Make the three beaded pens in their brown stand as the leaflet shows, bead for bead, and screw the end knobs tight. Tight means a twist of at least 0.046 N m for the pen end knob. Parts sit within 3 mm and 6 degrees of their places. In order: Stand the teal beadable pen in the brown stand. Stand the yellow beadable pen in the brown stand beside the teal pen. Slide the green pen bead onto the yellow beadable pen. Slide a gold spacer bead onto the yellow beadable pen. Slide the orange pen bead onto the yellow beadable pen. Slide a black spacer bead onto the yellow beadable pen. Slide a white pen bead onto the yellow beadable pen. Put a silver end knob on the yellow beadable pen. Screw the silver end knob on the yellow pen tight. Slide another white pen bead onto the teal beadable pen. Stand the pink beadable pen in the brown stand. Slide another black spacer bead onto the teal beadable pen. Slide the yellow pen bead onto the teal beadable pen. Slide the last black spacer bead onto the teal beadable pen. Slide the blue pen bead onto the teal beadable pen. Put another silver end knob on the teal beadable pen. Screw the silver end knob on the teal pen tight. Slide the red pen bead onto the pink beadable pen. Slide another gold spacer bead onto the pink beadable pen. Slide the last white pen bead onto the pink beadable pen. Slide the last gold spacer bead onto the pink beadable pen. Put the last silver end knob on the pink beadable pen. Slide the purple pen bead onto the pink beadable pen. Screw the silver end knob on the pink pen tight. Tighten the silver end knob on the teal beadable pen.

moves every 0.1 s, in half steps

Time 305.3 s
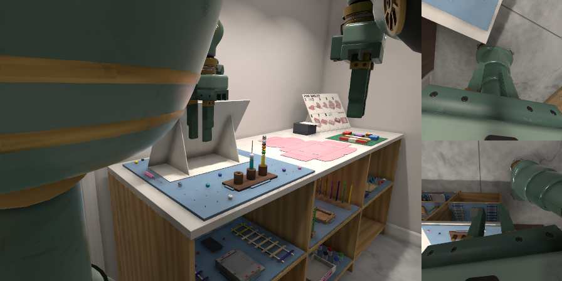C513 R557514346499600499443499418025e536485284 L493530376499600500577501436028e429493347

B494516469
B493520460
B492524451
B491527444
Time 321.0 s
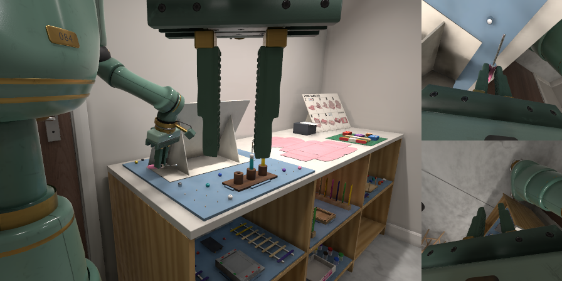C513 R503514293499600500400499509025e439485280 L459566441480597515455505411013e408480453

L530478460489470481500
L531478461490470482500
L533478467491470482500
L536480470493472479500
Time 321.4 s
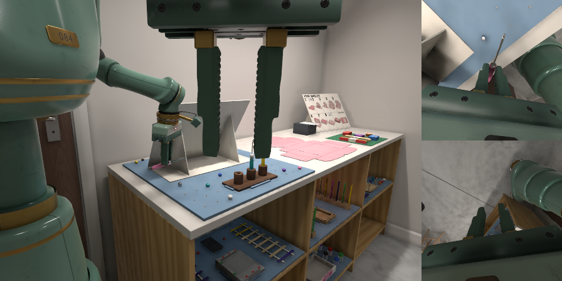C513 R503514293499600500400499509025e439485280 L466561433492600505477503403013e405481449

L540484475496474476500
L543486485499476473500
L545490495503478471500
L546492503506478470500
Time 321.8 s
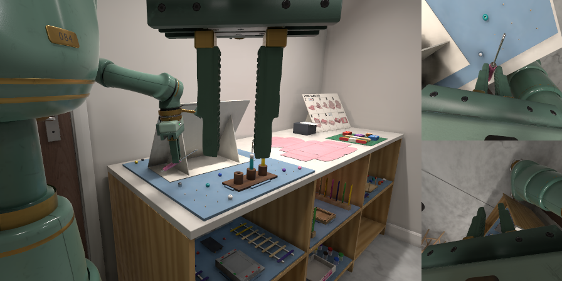C513 R503514293499600500400499509025e439485280 L475559430511599505495506400013e402482445

L549494506508478469500
L549494508508480469500
L549494508508480469500
L549494508508480468500
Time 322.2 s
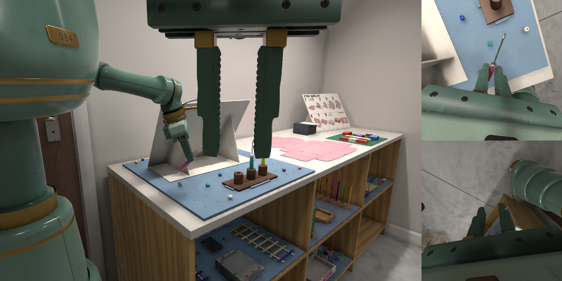C513 R503514293499600500400499509025e439485280 L484558432528595513510510401013e400485439

L548494509508480468500
L547494507508480469500
L547494507508480469500
L547492507510480469500
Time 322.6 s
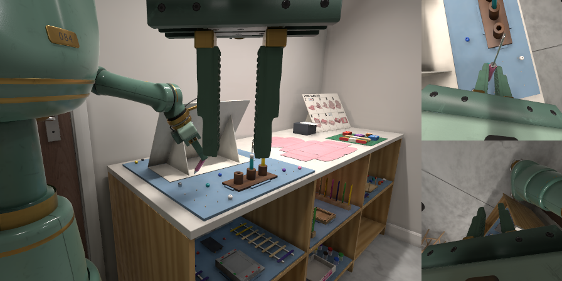C513 R503514293499600500400499509025e439485280 L494557434546586523528511405013e401487431

L545492507510480469500
L543492508508480469500e514512455
L545492507508480469500
L545490507508480469500
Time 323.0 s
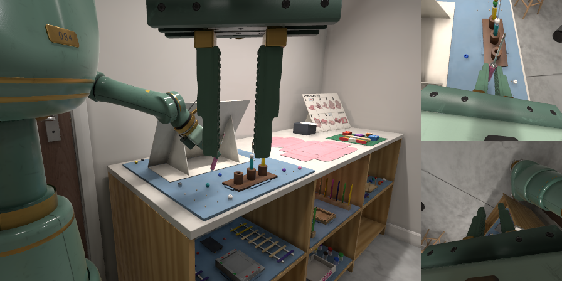C513 R503514293499600500400499509025e439485280 L505555436561570538546508412013e404490421

L542490506508480469500
L541490507508480469500e531512449
L541492507507482472500e537510466
L537494508505486477500
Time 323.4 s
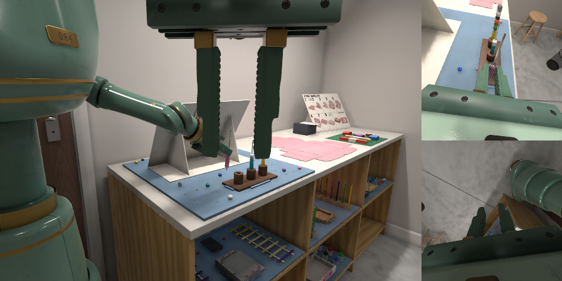C513 R503514293499600500400499509025e439485280 L514553437568554550559501419013e410493411

L532496512505488483500
L528498513504492488500
L524500515502496493500
L518502515501498497500
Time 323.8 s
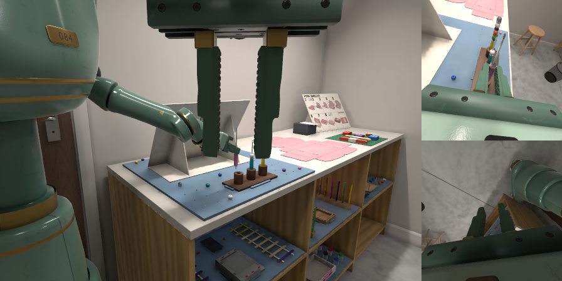C513 R503514293499600500400499509025e439485280 L520553440569547555563498422013e417494409

L515504512
L510504509
L506502504
hold
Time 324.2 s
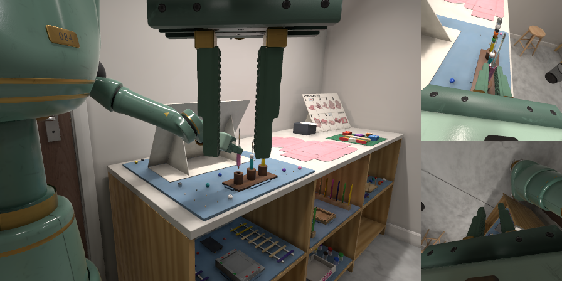C513 R503514293499600500400499509025e439485280 L522554442569547555563499423013e420494410

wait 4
L500500500
L501504502
L501510502
L501512502
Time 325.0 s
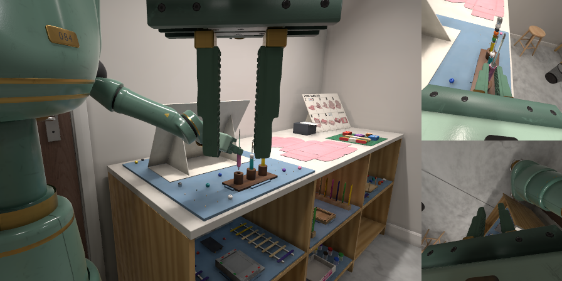C513 R503514293499600500400499509025e439485280 L522555442569547555563499423013e421494410

L500512500
L500512500
L500512500
L500510500
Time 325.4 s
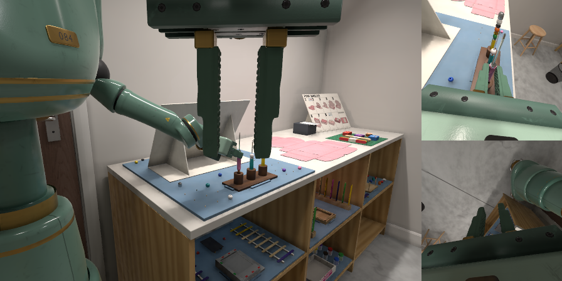C513 R503514293499600500400499509025e439485280 L522557442569547555563499423013e423494411

L500510500
L500510500
L500510500
L500510500
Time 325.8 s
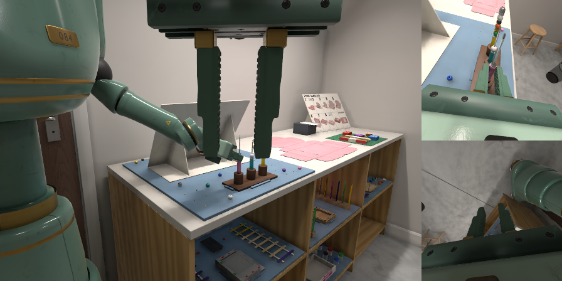C513 R503514293499600500400499509025e439485280 L522559442569547555563499423013e424494411

L501512502
L501512502
L501512502
L500510500
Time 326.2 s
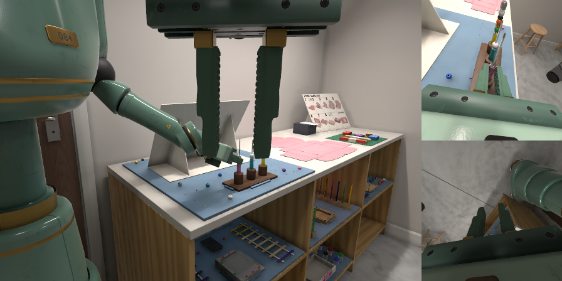C513 R503514293499600500400499509025e439485280 L522562442569547555563499423013e426494412

L500510500
L500510500
L500512500
L500510500
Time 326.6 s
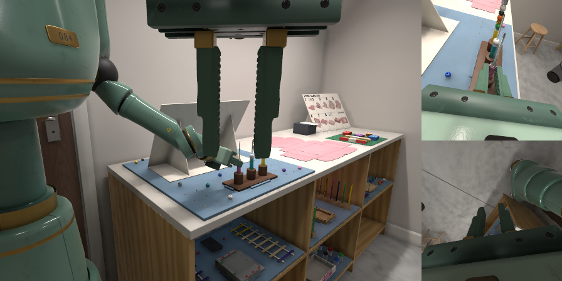C513 R503514293499600500400499509025e439485280 L522565442569547555563499423013e428494412

L500506500
L500504500
L500504500
L501504502
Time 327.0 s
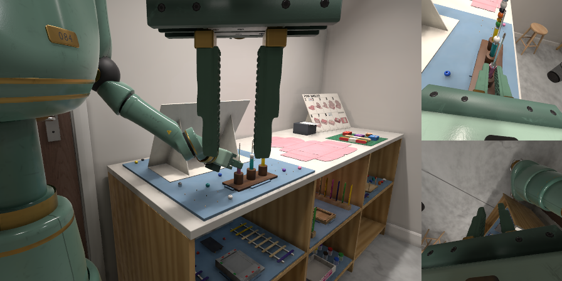C513 R503514293499600500400499509025e439485280 L522566442569547555563499423013e429494412

L501506502
L500500500
hold
hold
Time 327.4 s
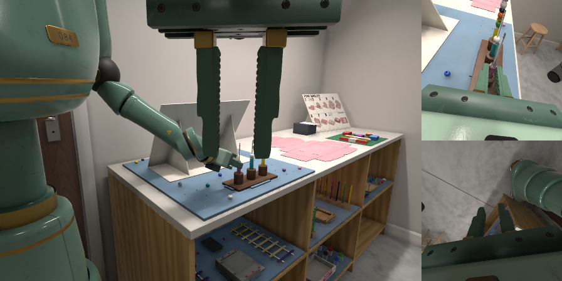C513 R503514293499600500400499509025e439485280 L522566442569547555563499423013e429494412

hold
hold
hold
L501500502500500500515
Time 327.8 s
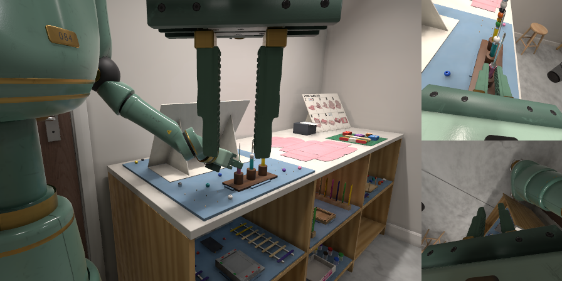C513 R503514293499600500400499509025e439485280 L522566442569547555563499423013e429494412

L501500502500500500513
hold
hold
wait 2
L495498498
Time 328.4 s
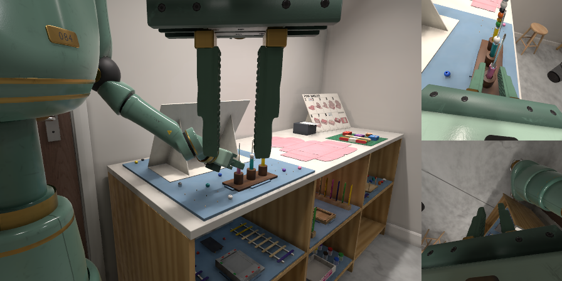C513 R503514293499600500400499509025e439485280 L522566442569547555563499423026e429494412

L492494494498500501500
L481490488
L469488484495498504500
L451488481493498509500
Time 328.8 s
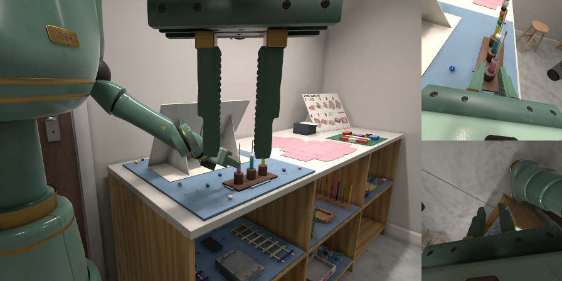C513 R503514293499600500400499509025e439485280 L517564439567550554564498423026e423494410

L440490479488496515500e436494493
L429492479483494519500e432490505
L422494479479494524500e433488513
L417498476477494525500
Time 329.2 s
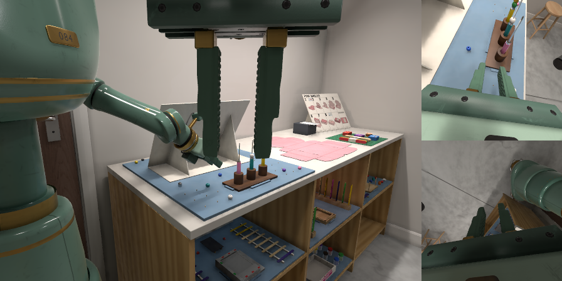C513 R503514293499600500400499509025e439485280 L501562435556567549567498426026e409492410

L415500477477494525500e440482504
L415498477476494528500e446482509
L417496481476494528500
L415496488477492525500
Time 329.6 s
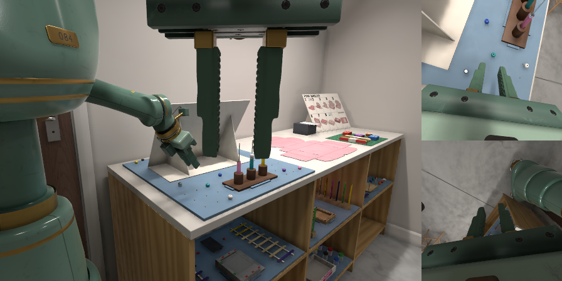C513 R503514293499600500400499509025e439485280 L483562430540584538571498429026e396488411

L411496495477490525500e451478507
L410500509478490523500
L407504525479488520500
L404506534479488520500
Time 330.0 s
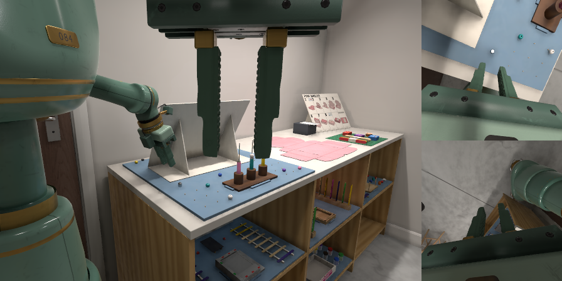C513 R503514293499600500400499509025e439485280 L463562432523594526576499435026e385483413

L404504540479488518500e454466538
L405504544482486515500
L407502550484486514500
L418504557488486513500
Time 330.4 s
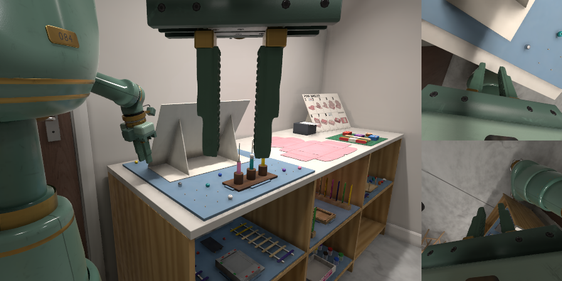C513 R503514293499600500400499509025e439485280 L443562442511598515582499443026e376475421

L427506564491484510500e477466549
L438508575493482505500
L443510584497480503500
L450514588499480503500
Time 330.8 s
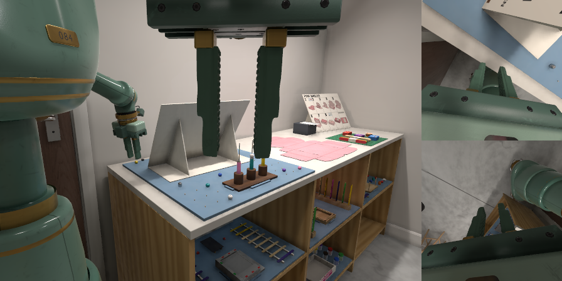C513 R503514293499600500400499509025e439485280 L430565458506599511589500455026e372469431

L459514587500482500500
L474516590500484500500
L490520593500486500500
L507524593500488500500
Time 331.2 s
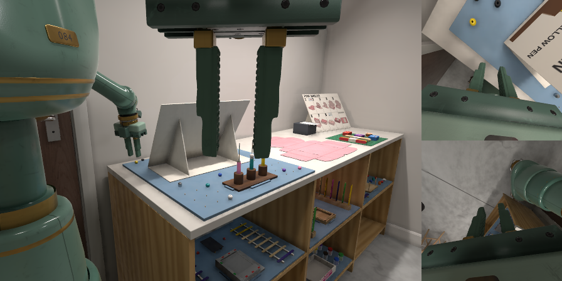C513 R503514293499600500400499509025e439485280 L425568475505599511594500465026e375467441

L518524593500488500500
L526524591500490500500
L528524590503490501500
L523520577503492501500
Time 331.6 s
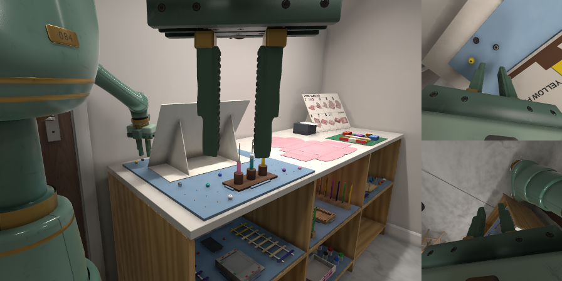C513 R503514293499600500400499509025e439485280 L430574495503599512596500472026e388471452

L518516564500494500500
L510514541500496500500
L506514523
L503516509
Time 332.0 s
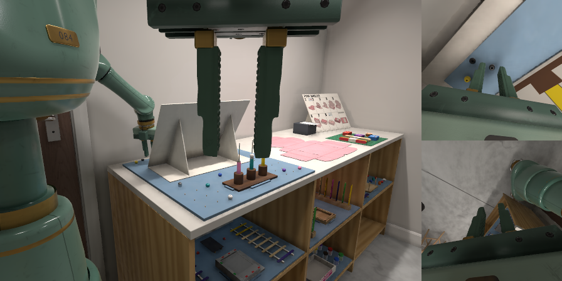C513 R503514293499600500400499509025e439485280 L433578505503599512597500476026e398473457

L501516502
L501516497
L499514498
L500510500
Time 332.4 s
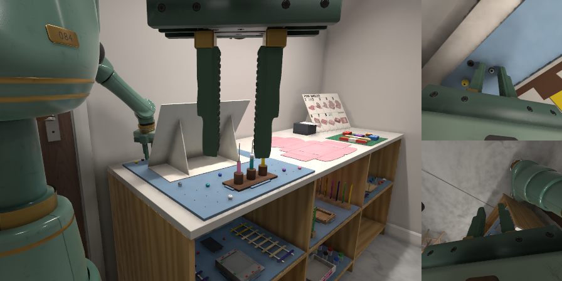C513 R503514293499600500400499509025e439485280 L433581505503599512597500476026e402475456

L500506500
hold
hold
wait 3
L500502500500500500496
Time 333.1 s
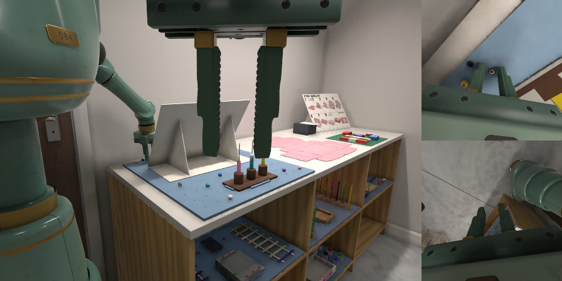C513 R503514293499600500400499509025e439485280 L433582505503599512597500476026e403476456

L500504500
L503504501
L501504502500500500506
hold
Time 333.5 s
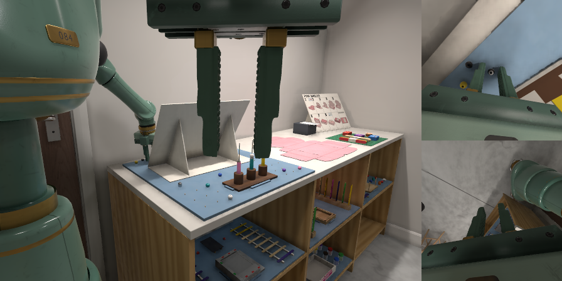C513 R503514293499600500400499509025e439485280 L433583505503599512597500476026e404476456

hold
hold
L500500500500500500497
L500500500500500500497
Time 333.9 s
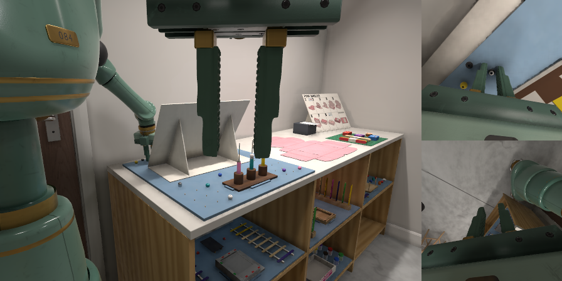C513 R503514293499600500400499509025e439485280 L433583505503599512597500476019e404476456

L500500500500500500497
hold
L500500500500500500497
hold
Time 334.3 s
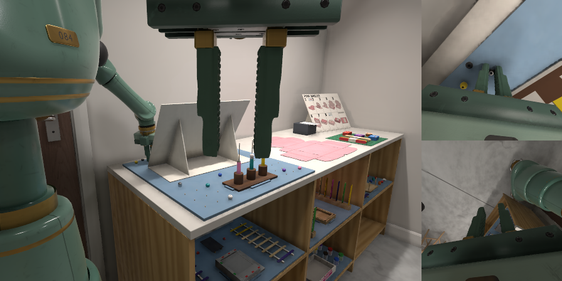C513 R503514293499600500400499509025e439485280 L433583505503599512597500476013e404476456

L500500500500500500497
hold
L499500498500500500497
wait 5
L500496500
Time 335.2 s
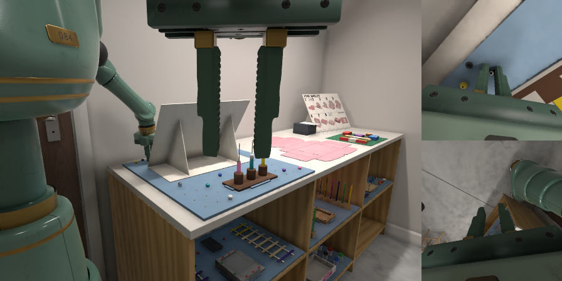C513 R503514293499600500400499509025e439485280 L433583505503599512597500476013e404476456

L499492498
L498484494
L495478485
L489472468500504500500
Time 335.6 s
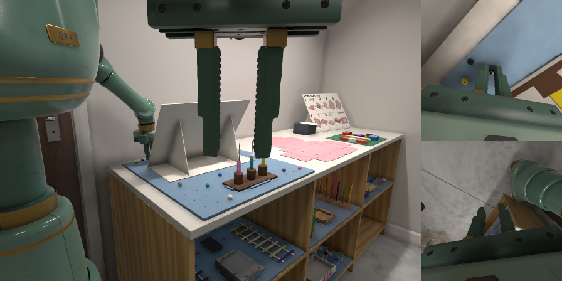C513 R503514293499600500400499509025e439485280 L433580504503599512597500475013e400475456

L482468449500506500500
L478466431502506499500
L476468421502508499500
L476468413500510500500
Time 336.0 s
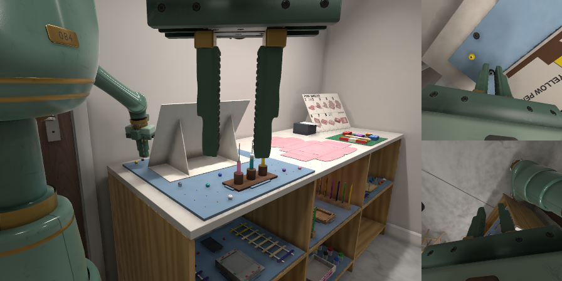C513 R503514293499600500400499509025e439485280 L429573490503599513596501471013e385470450

L476468409498510501500
L484468408500508500500
L496468410500508500500
L514472412499508498500
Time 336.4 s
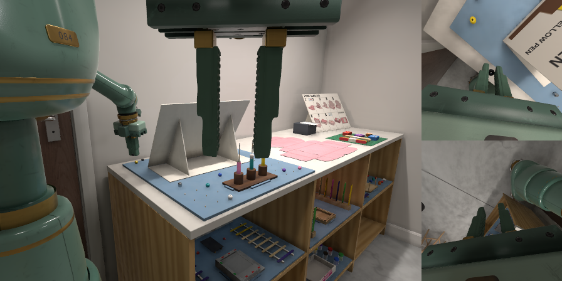C513 R503514293499600500400499509025e439485280 L426566471504599513594501465013e373466439

L527476410497506499500
L538478410498504501500
L547480411500504500500
L555478417
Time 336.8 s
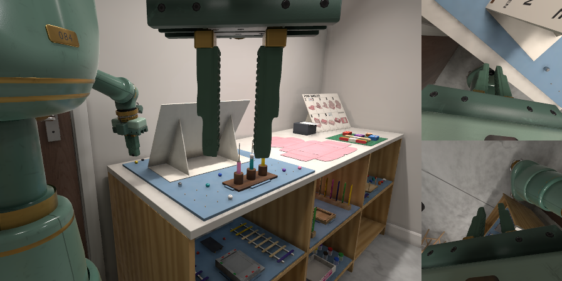C513 R503514293499600500400499509025e439485280 L432561455505599513592500461013e371469427

L561476425
L570474439498498501500
L578472456498494501500
L586466467500492500500
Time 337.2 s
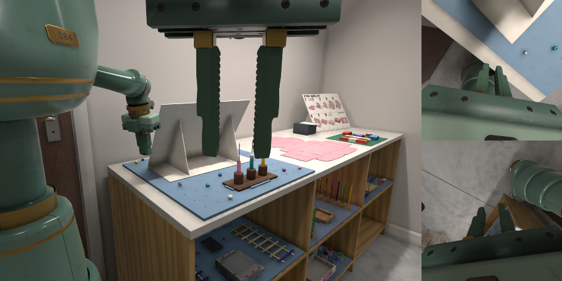C513 R503514293499600500400499509025e439485280 L448555439505599512593500463013e379478418

L589462475500490500500
L591460476500488500500e579548478
L592462478500488500500e584544491
L593464486500490500500
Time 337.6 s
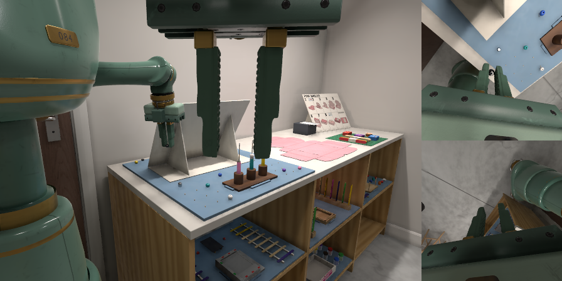C513 R503514293499600500400499509025e439485280 L468547434504599513596500470013e395488413

L593466493500492500500e597532491
L592474501501494502500
L594482513500496500500e600518507
L593492524
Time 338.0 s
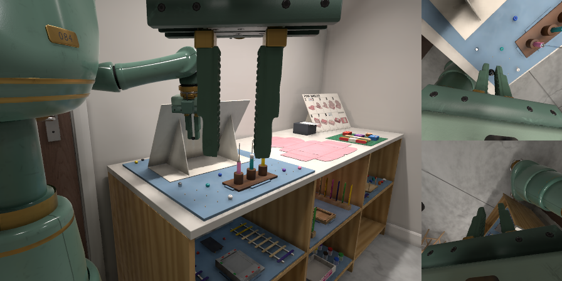C513 R503514293499600500400499509025e439485280 L488541434503599513597501475013e417494412

L594498532
L596500536
L596500538e594490539
L592500538
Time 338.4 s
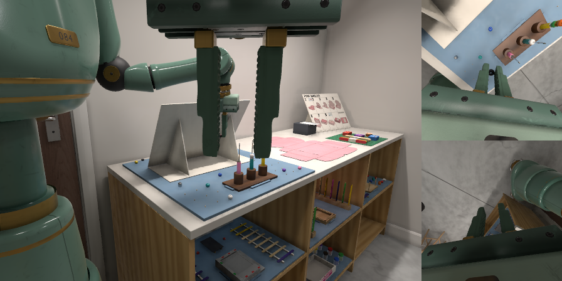C513 R503514293499600500400499509025e439485280 L509542442502599513597501475013e438493418

L586500533
L576500530
L567500527
L552502522
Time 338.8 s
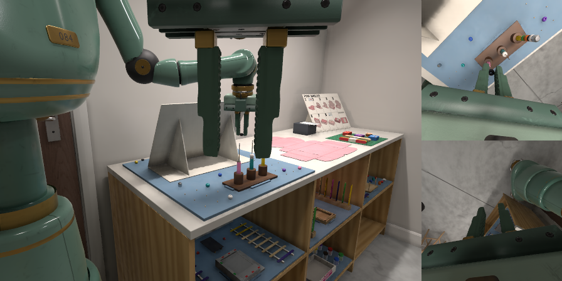C513 R503514293499600500400499509025e439485280 L524542448502599513597501475013e455488424

L542502517
L531504515
L523504511
L513504506
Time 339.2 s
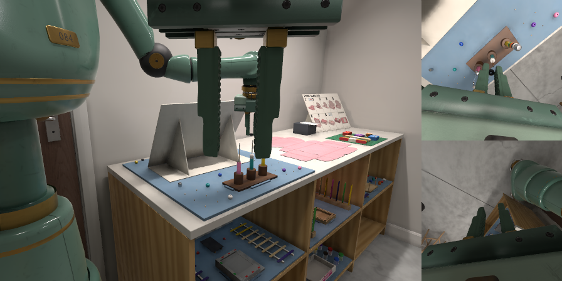C513 R503514293499600500400499509025e439485280 L533543452503599513597501475013e462484427

L505502502
L503500501
hold
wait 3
L498500501
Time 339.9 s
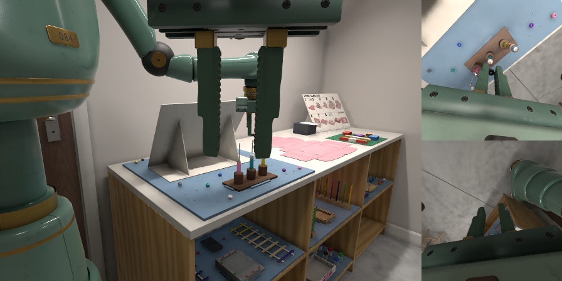C513 R503514293499600500400499509025e439485280 L534543452503599513597500475013e463484428

L498502501
L498504501
L500504500
L501504502
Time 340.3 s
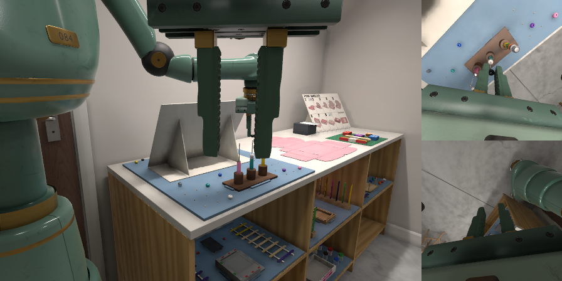C513 R503514293499600500400499509025e439485280 L534544452503599513597500475013e463484428

L501504502
L500504500
L500506500
L500506500
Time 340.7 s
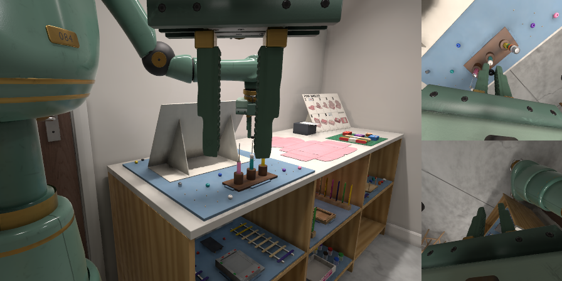C513 R503514293499600500400499509025e439485280 L534545452503599513597500475013e463483428

L500506500
L499506498
L497506499
L497506499
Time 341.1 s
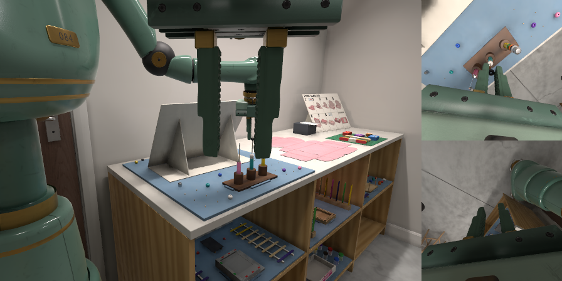C513 R503514293499600500400499509025e439485280 L534547452503599513597500475013e463483428

L498506501
L498506501
L500506500
L500508500
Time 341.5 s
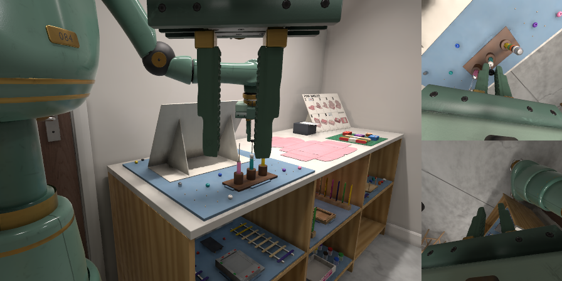C513 R503514293499600500400499509025e439485280 L534548452503599513597500475013e463483429

L500508500
L498510501
L498510501
L499510498
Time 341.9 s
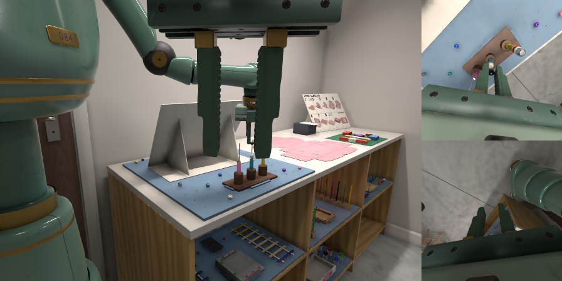C513 R503514293499600500400499509025e439485280 L534550453503599513597500475013e463483429

L499510498
L500510500
L498510501
L498510501
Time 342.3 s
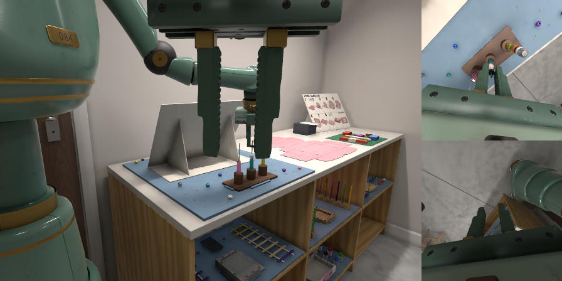C513 R503514293499600500400499509025e439485280 L534553452503599513597500475013e464483429

L499510503
L501508502
L501508502
L500508500
